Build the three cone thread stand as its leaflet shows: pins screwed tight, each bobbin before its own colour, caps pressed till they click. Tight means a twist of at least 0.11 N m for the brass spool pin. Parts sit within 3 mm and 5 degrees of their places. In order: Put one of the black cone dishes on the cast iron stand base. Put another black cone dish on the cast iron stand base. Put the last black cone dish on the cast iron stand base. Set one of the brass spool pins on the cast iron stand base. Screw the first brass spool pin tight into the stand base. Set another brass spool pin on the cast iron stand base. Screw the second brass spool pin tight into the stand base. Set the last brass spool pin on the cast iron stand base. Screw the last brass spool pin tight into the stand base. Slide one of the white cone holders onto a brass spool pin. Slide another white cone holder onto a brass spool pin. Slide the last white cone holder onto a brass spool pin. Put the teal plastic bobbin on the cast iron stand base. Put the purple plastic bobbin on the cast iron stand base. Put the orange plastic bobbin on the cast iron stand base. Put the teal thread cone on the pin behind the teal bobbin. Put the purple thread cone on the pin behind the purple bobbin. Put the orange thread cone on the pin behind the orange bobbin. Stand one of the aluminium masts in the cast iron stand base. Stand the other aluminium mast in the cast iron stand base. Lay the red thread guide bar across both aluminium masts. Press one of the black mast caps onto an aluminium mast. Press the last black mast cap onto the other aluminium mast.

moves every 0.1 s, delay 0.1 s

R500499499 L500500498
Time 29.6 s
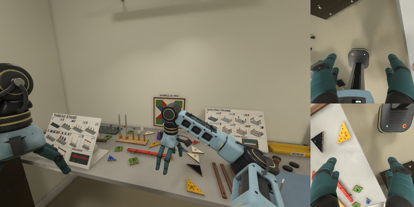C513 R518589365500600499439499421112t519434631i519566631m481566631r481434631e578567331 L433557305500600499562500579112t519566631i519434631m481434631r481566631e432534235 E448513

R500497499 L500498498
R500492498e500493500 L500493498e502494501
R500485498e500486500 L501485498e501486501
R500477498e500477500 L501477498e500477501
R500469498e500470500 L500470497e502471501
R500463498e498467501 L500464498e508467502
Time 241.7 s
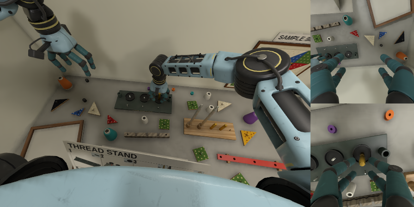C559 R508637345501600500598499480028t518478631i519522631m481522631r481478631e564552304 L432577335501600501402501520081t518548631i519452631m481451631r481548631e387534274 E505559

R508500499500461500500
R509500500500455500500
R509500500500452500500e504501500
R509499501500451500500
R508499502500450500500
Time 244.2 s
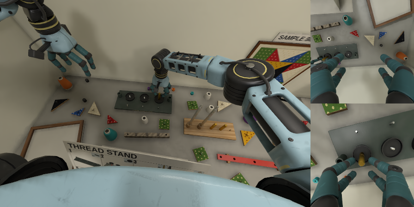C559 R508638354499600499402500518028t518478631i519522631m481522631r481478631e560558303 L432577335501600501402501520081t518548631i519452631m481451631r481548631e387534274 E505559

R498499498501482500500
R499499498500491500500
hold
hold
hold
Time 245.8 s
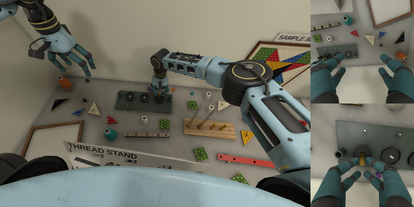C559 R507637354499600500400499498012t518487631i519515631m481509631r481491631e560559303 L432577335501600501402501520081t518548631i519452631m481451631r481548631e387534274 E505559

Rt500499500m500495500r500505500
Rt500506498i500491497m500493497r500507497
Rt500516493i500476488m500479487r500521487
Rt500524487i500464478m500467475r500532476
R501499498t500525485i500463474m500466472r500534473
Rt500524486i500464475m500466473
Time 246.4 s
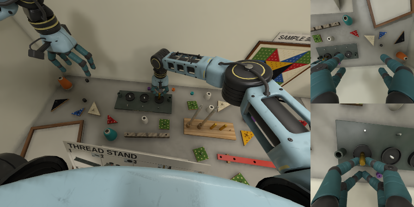C559 R507638354499600500400499498007t518489630i519512630m481505630r481495630e560559302 L432577335501600501402501520081t518548631i519452631m481451631r481548631e387534274 E505559

Rr500533474
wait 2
R501499498500502500500
R501499498500505500500
R502499498500509500500
R503498498500513500500
R503499497500515500500e500497500
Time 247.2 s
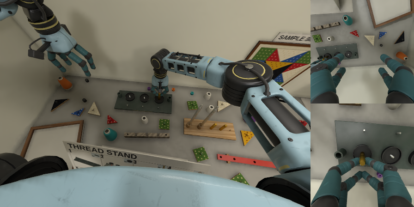C559 R507638354499600500400499503007t518489630i519512630m481505630r481495630e560559303 L432577335501600501402501520081t518548631i519452631m481451631r481548631e386534274 E505559

R503499498500516500500
R503499498500516500500
R503499498500516500500
R503499498500516500500
R503499498500516500500
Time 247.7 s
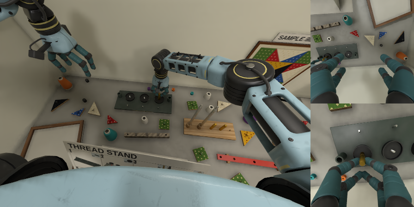C559 R508638354499600500403499523007t518489630i519512630m481505630r481495630e561558303 L432577335501600501402501520081t518548631i519452631m481451631r481548631e386534274 E505559

R503499498500515500500
R503499498500514500500
R503499498500512500500
R502499497500509500500
R501498497500506500500
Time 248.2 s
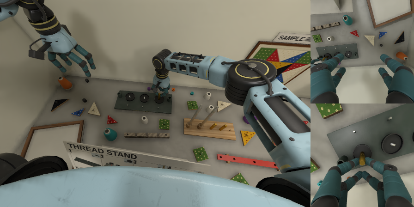C559 R509638354499600500409499541006t517490629i519512630m481505630r481495630e562558303 L432577335501600501402501520081t518548631i519452631m481451631r481548631e386534274 E505559

hold
hold
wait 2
Rt501512494i499480490m500481489r500519489
Rt501500500i500500499m500501500r500500499
Rt500498500i500502500m500502500r500498500
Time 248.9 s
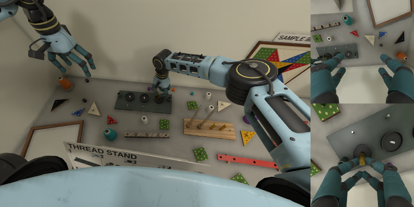C559 R509638354499600500410500544008t517489630i519512630m481506630r481494630e562558303 L432577335501600501402501520081t518548631i519452631m481451631r481548631e386534274 E505559

Rt500496500i500504500m500504500r500496500
Rt500493500i500507500m500511500r500489500
Rt501491500i500508500m500511500r500489500
Rt501495501i500503501r500491501
Rt501499501m500505501
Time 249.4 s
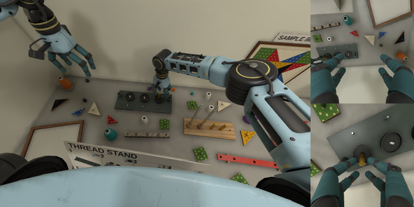C559 R509638354499600500410500545025t518479630i519521631m481517631r481483630e562558303 L432577335501600501402501520081t518548631i519452631m481451631r481548631e387534274 E505559

Rt500499501i500501501m500505501r500495501
Ri500502500m500504500r500496500
Rm500503500
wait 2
R501493499
R501484498
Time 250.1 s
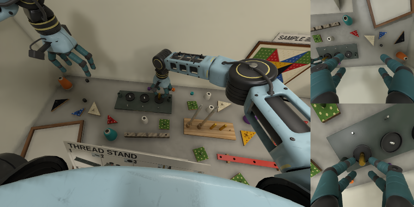C559 R509638354499600500410500544027t518478631i519522631m481522631r481478631e562558303 L432577335501600501402501520081t518548631i519452631m481451631r481548631e387534274 E505559

R502472498
R505464498e511478501
R514464497
R525468495
R539478492
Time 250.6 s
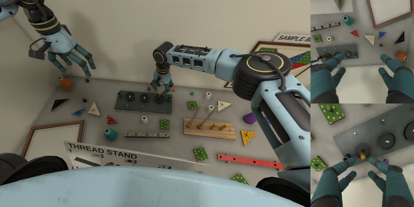C559 R511627354499600500410499545028t518478631i519522631m481522631r481478631e568550303 L432577335501600501402501520081t518548631i519452631m481451631r481548631e387534274 E505559

R549486489
R556493487e549489489
R559497486
R560499486
R559501486
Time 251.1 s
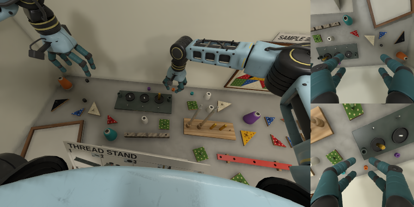C559 R530622351499600501410499544028t518478631i519522631m481522631r481478631e587546299 L432577335501600501402501520081t518548631i519452631m481451631r481548631e386534274 E505559

R559501487
R559501487500499500500e541497477
R560500487e539496475
R561500486e537496473
R561500486
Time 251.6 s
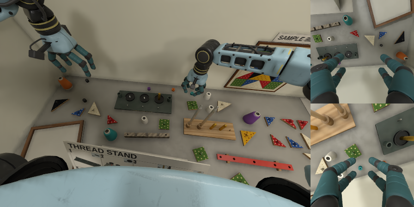C559 R552623346499600501410498544028t518478631i519522631m481522631r481478631e604545290 L432577335501600501402501520081t518548631i519452631m481451631r481548631e386534274 E505559

R562499486
R562498487
R561498486499500499500
R556500482e525499469
R549501476499502499500
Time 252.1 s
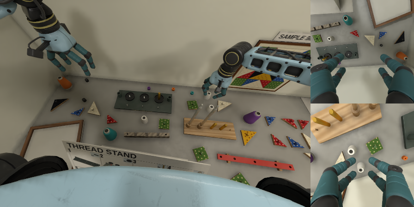C559 R576621342499600500410499543028t518478631i519522631m481522631r481478631e617544278 L432576335501600501402501520081t518548631i519452631m481451631r481548631e386534274 E505559

R536502466500507500500
R524503456500513500500
R514505447500517500500
R507506443499519500500
R503507443499519500500
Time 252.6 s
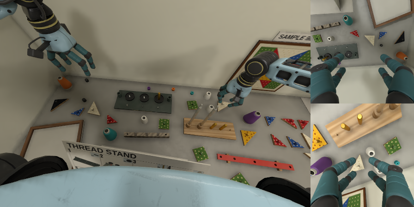C559 R589623328499600501416499555028t518478631i519522631m481522631r481478631e627545262 L432576335501600501402501520081t518548631i519452631m481451631r481548631e386534274 E505559

R502508448499518500500
R501511456499514500500
R501515466499510500500
R500517478
R500517489e500500499
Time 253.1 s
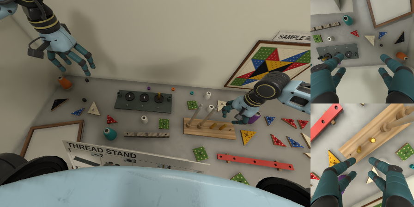C559 R590627311499600501429499570028t518478631i519522631m481522631r481478631e631549249 L432576335501600501402501520081t518548631i519452631m481451631r481548631e386534275 E505559

R500512495
R500507498
hold
hold
hold
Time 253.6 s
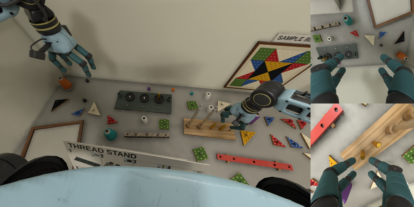C559 R590632309499600500430499571028t518478631i519522631m481522631r481478631e631549249 L432577335501600501402501520081t518548631i519452631m481451631r481548631e386534274 E505559

hold
hold
hold
R499499500
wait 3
R499501499t500501500i500498500m500498500r500501500
R499504499i500499500m500499500
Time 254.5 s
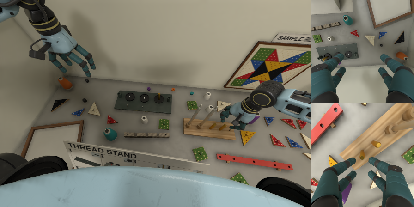C559 R590632309499600500430499571027t518478631i519522631m481522631r481478631e630549250 L432577335501600501402501520081t518548631i519452631m481451631r481548631e386534274 E505559

R499507499t500504499i500494499m500494499r500506499
R499509499t501500500i500499500m500499500r500501500
R499511499t501500500
R499512499
R499512499
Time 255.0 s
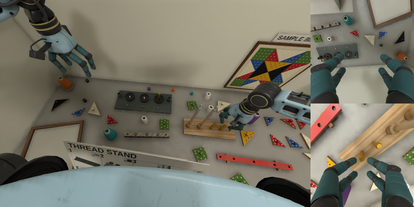C559 R589635309499600500430499571023t519480631i519519631m481519631r481480631e630550251 L432577335501600501402501520081t518548631i519452631m481451631r481548631e386534274 E505559

R500510499i500499500m500499500r500501500
R500508499i500500501m500501500
R500506499t499500500i500501500
R500504499i500501500
hold
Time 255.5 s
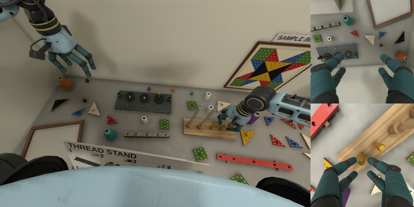C559 R589639309499600500430499571024t519480631i519520631m481520631r481481631e630551253 L432577335501600501402501520081t518548631i519452631m481451631r481548631e386534274 E505559

Rr500499500
Rm500499500
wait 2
Rt500502499i500496499m500497499r500503499
Rt500505499i500491498m500492498r500508498
Rt500501500i500497499m500497499r500503500
R501499498t500505499i500492498m500492498r500508498
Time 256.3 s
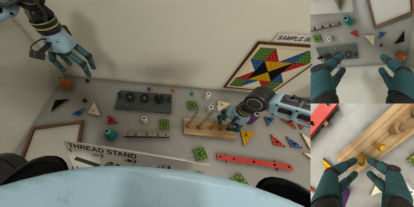C559 R589639309499600500430499571016t518483630i519515630m481515630r481484630e630551253 L432577335501600501402501520081t518548631i519452631m481451631r481548631e386534274 E505559

Rt500498501i500504501m500504501r500497501
hold
R500500499
Rr500497501
hold
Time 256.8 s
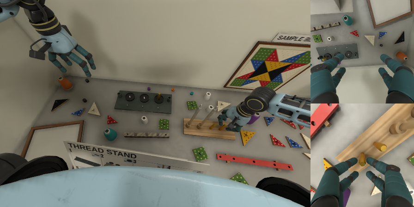C559 R590639309499600500430499571021t518481631i519518631m481518631r481482631e630551252 L432577335501600501402501520081t518548631i519452631m481451631r481548631e386534274 E505559

hold
Rt500505500i500495500m500496500r500504500
hold
Rt500505500m500496500r500505500
Rt500505500i500495500m500496500r500505500
Rt500503500i500495500m500496500r500505500
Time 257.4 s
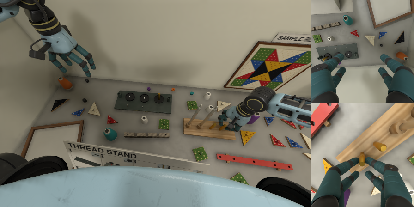C559 R590639309499600500430499571011t518487631i519514631m481514631r481487631e630551252 L432577335501600501402501520081t518548631i519452631m481451631r481548631e386534274 E505559

Rt501500500i500501500m500496500r500505500
Ri500501499m500496500r500505500
Rt500500499m500496500r500505500
Rm500496500r500505500
Rm500496500
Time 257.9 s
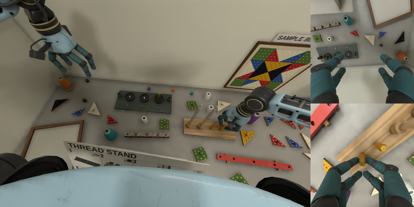C559 R590639309499600500430499571013t519486631i519515631m481509631r481494631e630551252 L432577335501600501402501520081t518548631i519452631m481451631r481548631e386534274 E505559

Rm500496500
Rt500506498i500490497m500491496r500510495
Rt500513494i500480491m500481489r500520488
R500499499t500518491i500473485m500474483r500527482
R500498499i500474486
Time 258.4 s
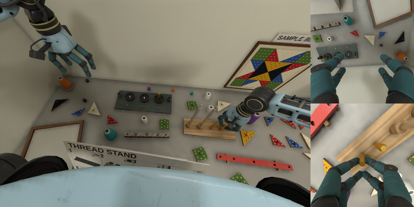C559 R590639309499600500430499571008t518489630i519512630m481506630r481496630e630551252 L432577335501600501402501520081t518548631i519452631m481451631r481548631e386534274 E505559

R500496499
R499494499
R499492499
R500490499
R500489499
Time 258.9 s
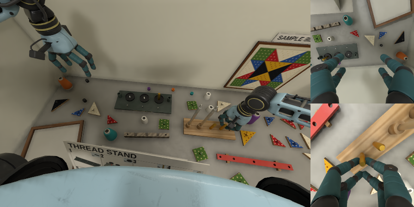C559 R589637309499600500430499571007t518489630i519512630m481506630r481496630e630550252 L432577335501600501402501520081t518548631i519452631m481451631r481548631e386534274 E505559

R500489499
R500489499
R500490499
R500491500
R500493500
